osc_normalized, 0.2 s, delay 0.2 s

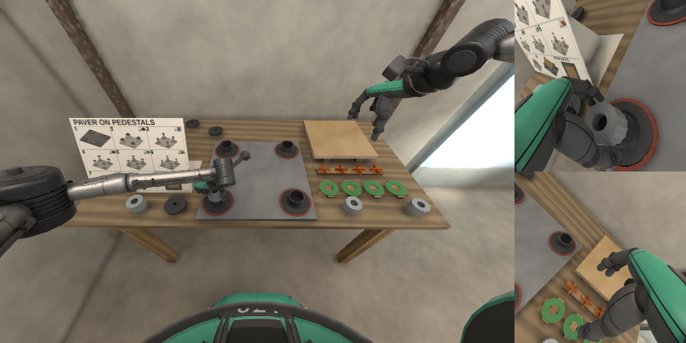R 512 -291 324, 0 0 -100, 98 18 0, 84, tips 15 -3 125, 24 96 126, 6 97 125, -10 40 66, -21 40 59. L 469 155 68, 1 0 -100, -62 -79 0, 76, tips 15 -1 124, 24 -92 125, 6 -92 125, -10 -40 66, -21 -39 60. Base. Head 0 45. Camera 107 0 588, 66 0 -75, 0 -100 0

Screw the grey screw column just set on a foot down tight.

[0.000, 0.000, 0.000, 0.000, 0.000, 0.000, -0.76, 0.000, 0.000, 0.000, 0.000, 0.000, 0.000, 0.000, 0.000, 0.000, 0.000, 0.000, 0.000, 0.000, 0.000, 0.000, 0.000, 0.000, 0.000, 0.000, 0.000, 0.000, -0.58, 0.000, 0.000, 0.000, 0.000, 0.000, 0.000, 0.000, 0.000, 0.000, 0.000, 0.000, 0.000, 0.000, 0.000, 0.000, 0.000, 0.000, 0.000, 0.000, 0.000]
